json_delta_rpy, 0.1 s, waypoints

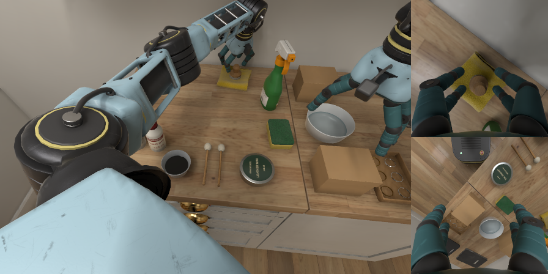R 466 93 1121, 0 0 -100, 0 100 0, 112, tips 19 -66 131, 19 66 131, -19 66 131, -19 -66 131. L 619 529 944, 13 29 -95, 98 -18 8, 50, tips 19 33 131, 19 -33 131, -19 -33 131, -19 33 131. Camera 102 60 1416, 38 46 -80, 77 -63 0

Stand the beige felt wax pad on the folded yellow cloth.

{"right": {"position": {"x": -0.5, "y": 0.1, "z": 0.1}, "rotation": {"roll": 0.1, "pitch": -0.1, "yaw": 0.0}}, "left": {"position": {"x": -3.2, "y": -1.4, "z": 35.2}, "rotation": {"roll": -0.3, "pitch": -0.2, "yaw": 0.4}, "grip": 0.47, "thumb": {"thumb_x": 0.0, "thumb_y": 2.9, "thumb_z": 0.0}, "index": {"index_x": 0.0, "index_y": -2.9, "index_z": 0.0}, "middle": {"middle_x": 0.0, "middle_y": -3.2, "middle_z": 0.0}, "ring": {"ring_x": 0.0, "ring_y": 3.1, "ring_z": 0.0}}}
